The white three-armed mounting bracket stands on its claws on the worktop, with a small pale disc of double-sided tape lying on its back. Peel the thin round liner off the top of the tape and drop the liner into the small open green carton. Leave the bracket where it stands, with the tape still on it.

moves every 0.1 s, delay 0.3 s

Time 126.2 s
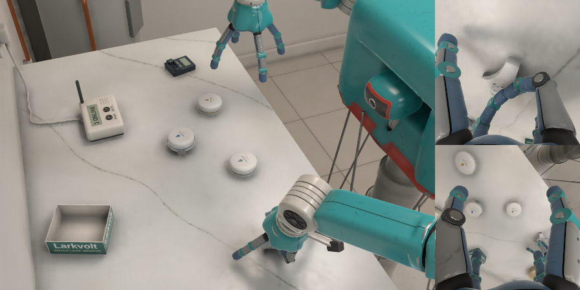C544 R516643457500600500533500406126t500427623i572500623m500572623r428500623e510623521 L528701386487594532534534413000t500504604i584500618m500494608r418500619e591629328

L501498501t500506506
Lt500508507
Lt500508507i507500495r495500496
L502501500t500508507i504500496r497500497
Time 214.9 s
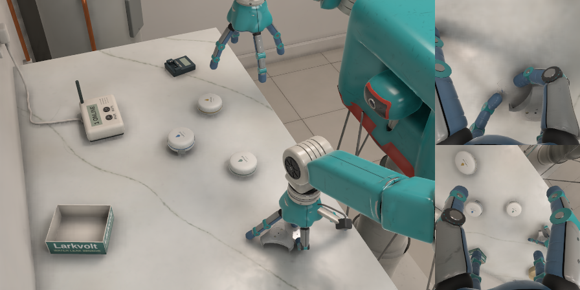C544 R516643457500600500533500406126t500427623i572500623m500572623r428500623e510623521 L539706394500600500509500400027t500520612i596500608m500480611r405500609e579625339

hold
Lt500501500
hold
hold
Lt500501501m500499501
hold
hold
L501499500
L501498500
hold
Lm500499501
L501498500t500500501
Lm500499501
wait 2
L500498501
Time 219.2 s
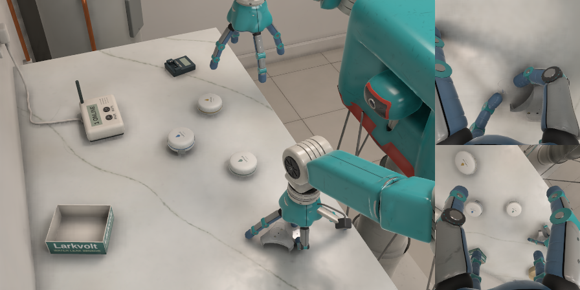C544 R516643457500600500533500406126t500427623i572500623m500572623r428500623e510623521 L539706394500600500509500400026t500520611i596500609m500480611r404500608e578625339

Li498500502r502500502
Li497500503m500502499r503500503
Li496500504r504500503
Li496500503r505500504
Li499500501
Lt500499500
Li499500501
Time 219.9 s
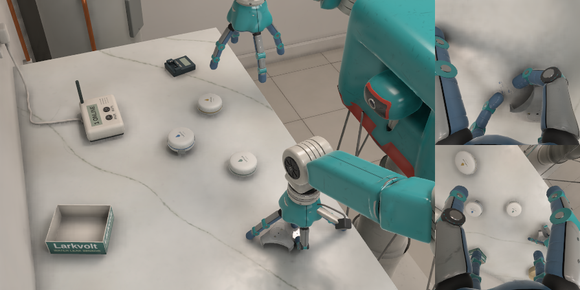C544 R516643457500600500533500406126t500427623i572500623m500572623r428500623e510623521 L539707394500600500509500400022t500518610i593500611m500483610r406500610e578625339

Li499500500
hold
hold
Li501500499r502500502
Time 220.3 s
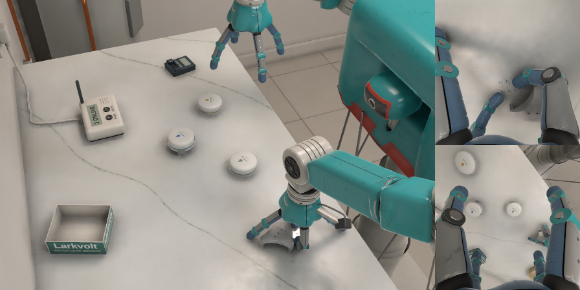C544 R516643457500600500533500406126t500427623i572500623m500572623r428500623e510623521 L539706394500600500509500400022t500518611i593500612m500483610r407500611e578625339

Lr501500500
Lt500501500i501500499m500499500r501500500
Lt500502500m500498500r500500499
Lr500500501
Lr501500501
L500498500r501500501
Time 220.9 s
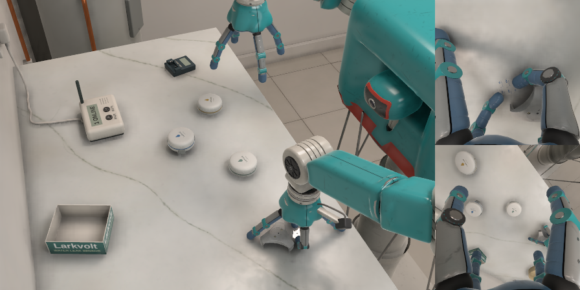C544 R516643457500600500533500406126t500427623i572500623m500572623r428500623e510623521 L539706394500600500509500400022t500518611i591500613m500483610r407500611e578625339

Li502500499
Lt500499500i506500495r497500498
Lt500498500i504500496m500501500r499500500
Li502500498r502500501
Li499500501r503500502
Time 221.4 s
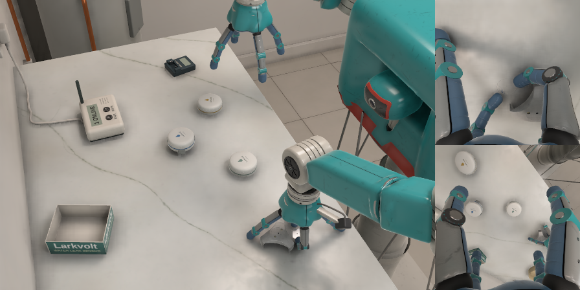C544 R516643457500600500533500406126t500427623i572500623m500572623r428500623e510623521 L539706394500600500509500400026t500520611i591500613m500481610r407500611e578625339

Lt500501501i502500498m500500501r498500498
Li502500498r498500499
Lr497500498
hold
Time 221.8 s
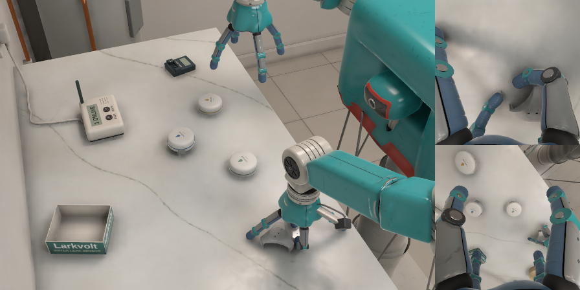C544 R516643457500600500533500406126t500427623i572500623m500572623r428500623e510623521 L539706394500600500509500400023t500518611i594500610m500482610r407500611e578625339

Li502500498
Li502500498
Li502500498
Li504500496m500501500
Lt500498499i503500497m500502499r502500501
Li502500498r503500502
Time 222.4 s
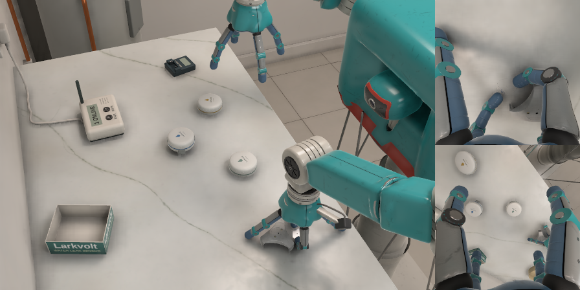C544 R516643457500600500533500406126t500427623i572500623m500572623r428500623e510623521 L539706394500600500509500400024t500519611i592500612m500482611r403500608e578625339

Lm500502499r503500502
Li501500499r503500503
Lr502500502
Lr503500503
Lr501500501
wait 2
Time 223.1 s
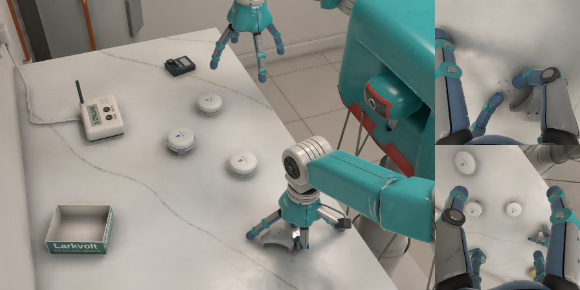C544 R516643457500600500533500406126t500427623i572500623m500572623r428500623e510623521 L539706394500600500509500400022t500518611i591500613m500482611r406500611e578625339

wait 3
L501500501
hold
L501499500
hold
Li498500502
Li501500499m500501500
Lt500501500i501500500m500499500r499500500
Li499500501
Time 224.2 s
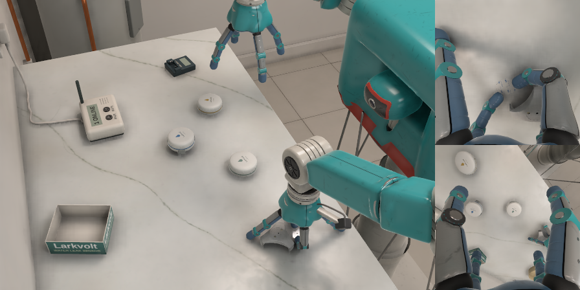C544 R516643457500600500533500406126t500427623i572500623m500572623r428500623e510623521 L539706394500600500509500400022t500517611i591500613m500482611r407500611e578625339

L501499501i499500501
hold
hold
hold
hold
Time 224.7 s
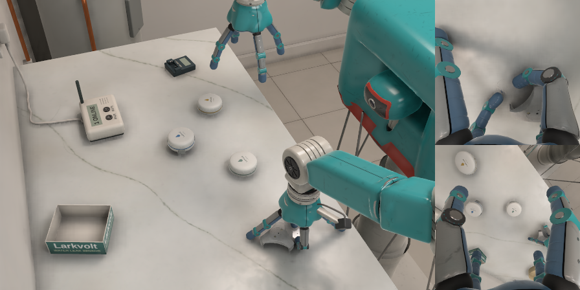C544 R516643457500600500533500406126t500427623i572500623m500572623r428500623e510623521 L539706394500600500509500400023t500518611i591500613m500482611r406500611e578625339

hold
L501498500r501500500
Li498500501
hold
Li499500501r499500499
Li503500498
hold
Li498500501
Li498500501r498500498
hold
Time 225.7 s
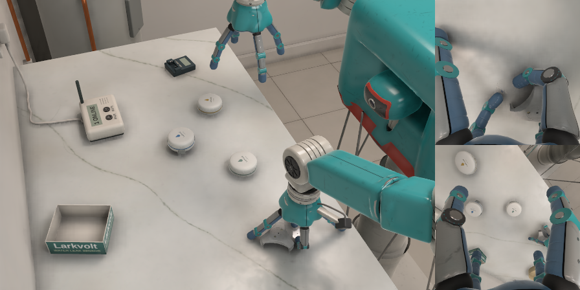C544 R516643457500600500533500406126t500427623i572500623m500572623r428500623e510623521 L539706394500600500509500400024t500518611i593500612m500482611r408500612e578625339

Li503500497
Lt500498500i505500496m500502500r496500496
Lt500499499i503500498m500502499r497500497
Li500500501r498500498
Lt500499500i497500503m500502499r499500499
Li498500502
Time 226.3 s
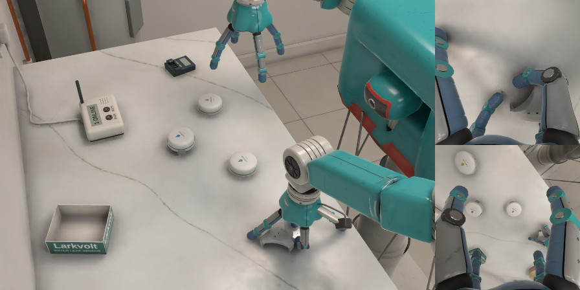C544 R516643457500600500533500406126t500427623i572500623m500572623r428500623e510623521 L539706394500600500509500400024t500518611i592500612m500482611r408500612e578625339

Lr499500500
hold
hold
Lr501500501
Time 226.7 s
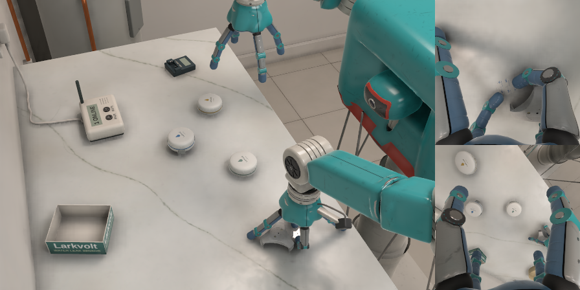C544 R516643457500600500533500406126t500427623i572500623m500572623r428500623e510623521 L539706394500600500509500400022t500518611i593500612m500483610r407500612e578625339

Lr503500502
hold
Lr502500501
Lr503500502
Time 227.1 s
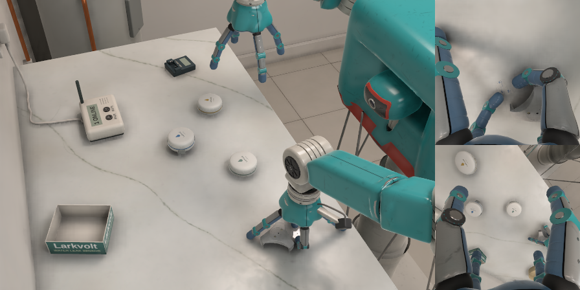C544 R516643457500600500533500406126t500427623i572500623m500572623r428500623e510623521 L539706394500600500509500400022t500518611i593500612m500483611r407500611e578625339

L501498501t500498498m500502499
L501497501i499500501m500503499r503500503
L501495501i498500501r504500503
L501492500t500498499i498500502r505500504
L501489500r503500502
L501485500i496500502m500504498r503500502
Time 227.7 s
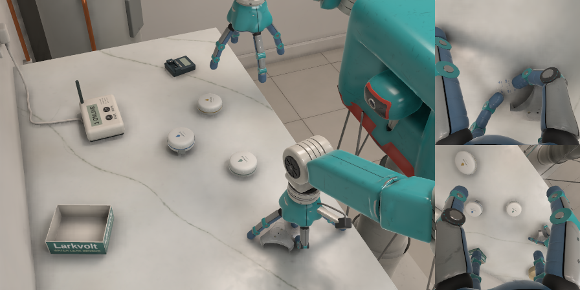C544 R516643457500600500533500406126t500427623i572500623m500572623r428500623e510623521 L539706394500600500509500400022t500517611i593500612m500482611r408500612e578625339

L500481500i498500502r503500502
L500479500
L501479501i497500502r502500501
L501486501i498500501
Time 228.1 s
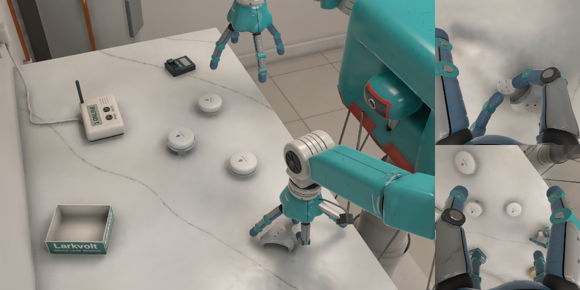C544 R516643457500600500533500406126t500427623i572500623m500572623r428500623e510623521 L539702394500600500509500400022t500517611i590500614m500482611r412500615e579623339

hold
Li499500501
hold
hold
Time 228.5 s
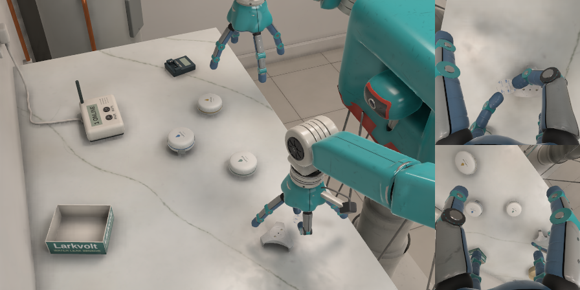C544 R516643457500600500533500406126t500427623i572500623m500572623r428500623e510623521 L539695394500600500509500400022t500517611i586500616m500483611r415500617e581619339

Ri504500498r496500498 Li501500499
Ri512500494r488500494
Ri512500494r488500494
Ri518500488r482500488 Li499500500
Ri515500489r485500489
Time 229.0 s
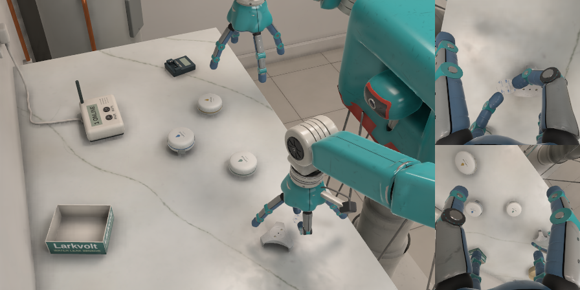C544 R516643457500600500533500406126t500427623i573500623m500572623r427500623e510623521 L539695394500600500509500400022t500517611i586500617m500483611r415500617e581619339

hold
hold
Ri502500499r498500499
R501499500t500504500i501500499m500496500r499500499 L501497500
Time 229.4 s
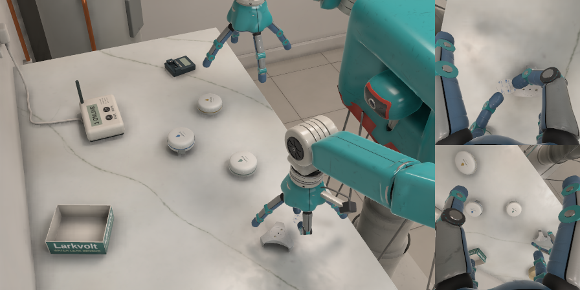C544 R516643457500600500533500406126t500427623i590500613m500572623r410500613e510623521 L539695394500600500509500400022t500517611i586500616m500483611r415500617e581619339

R500500500498503499500t500512500m500488500e501496506 L500493500502503502500
R499501500497507497500 L500489500503508503500
R498502501495512494500t500510500m500490500 L500484500505512504500
R496504500493515493500t500507500m500490500 L500480500507515506500
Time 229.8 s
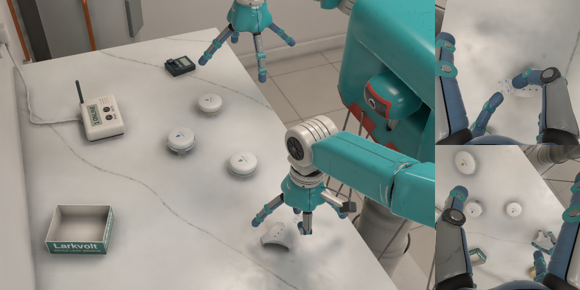C544 R516643457500600500533500406126t500427623i596500608m500572623r404500608e510623521 L539695394500600500509500400022t500517611i585500616m500483611r415500617e581619339

R495505500493516493500t500506500m500489500 L499478500508516506500
R496505500493517493500t500505500m500489500 L499478500507517506500
R497505499492516492500t500506500m500490500 L498479501507517506500
R496505499492516492500t500507500m500489497 L498480501508517506500
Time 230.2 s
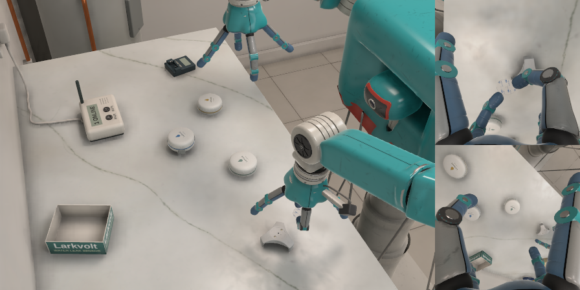C544 R514645457506599492518491402103t500441623i593500612m500558624r407500612e510624526 L539689394494600508492507401022t500517611i585500616m500483611r415500617e586618335

R496505499493516493500t500508500m500489494 L497481501508516507500
R496505499493517493500t500508500m500488491 L497481501508516507500
R497505499493516493500t500508498m500488490 L496483501507517506500
R497505499492516492500t500507496m500489493 L495484502507516507500
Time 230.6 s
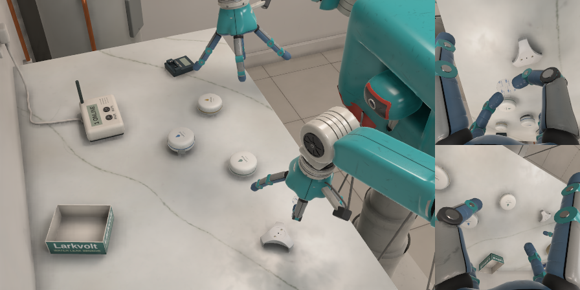C544 R512648456514597478492479402083t500449624i592500612m500545623r408500612e510629532 L537681395490597521466516407022t500517611i585500616m500483611r415500617e592619331

R497505498492516492500t500509493m500489496 L496486502507515510500
R497505498493516492500t500511490m500490498 L496486502506513513500e512502493
R497505497494515491500t500512491m500494499 L495488502506512514500
R497505497495514489500t500509495m500496500 L494490503506511514500
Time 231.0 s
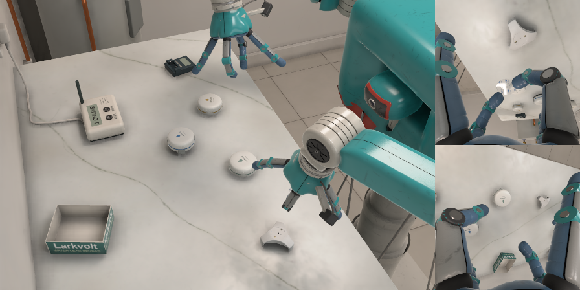C544 R511651455517592464466471410058t500459622i592500612m500530613r408500612e510634538 L535674396487593534443521421022t500517611i585500616m500483611r415500617e595621328

R497506496495513487500t500507498 L494492503506511514500
R497506496496512486500t500505499 L493493503506512515500
R497506496496512485500t500505500 L493494504506512515500
R498506495496512485500t500499500m500499500 L493494504505511514500
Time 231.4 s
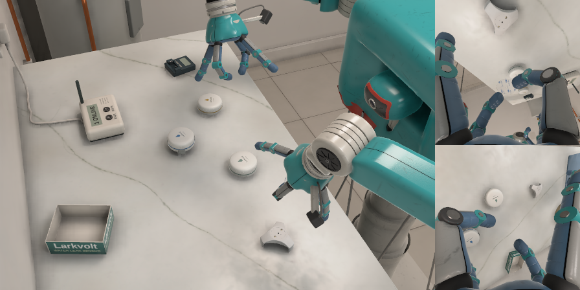C544 R509654454520585452443470424036t500472612i592500612m500522611r408500612e511639543 L533669397477586546426515435022t500517611i585500616m500483611r415500617e600623325

R498506494496511485500t500503500 L492495504505511514500
R498506493496511485500 L492497504506512515500
R499506493496512485500 L493498504506512515500
R499506493496512485500t500501500m500501500e503511507 L493499504506512514500
